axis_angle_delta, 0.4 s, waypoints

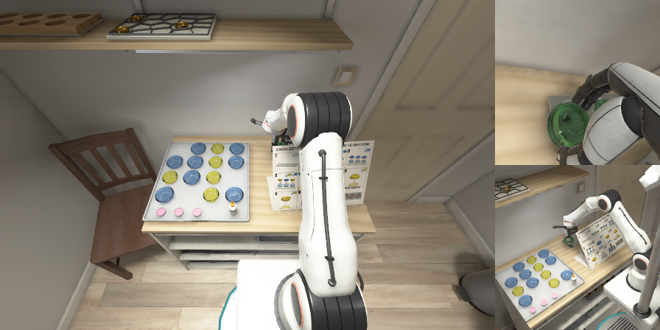R 767 -18 72, 0 -1 -100, 80 -60 1, 80, tips 22 16 177, 34 118 178, 9 117 178, -14 61 79, -32 59 72. Base. Head 0 50. Camera 19 156 828, 64 0 -77, 0 -100 0

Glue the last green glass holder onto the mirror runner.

position: 1.8 -3.8 -1.0; rotation: -0.28 -0.35 0.90 1.2; gripper: 6.5; thumb: 0.1 1.3 -0.1; index: -0.1 -0.6 0.0; middle: 0.0 -0.6 -0.1; ring: 0.0 0.0 0.0; little: 0.1 0.0 0.0
base: 0.0 0.0 0.0
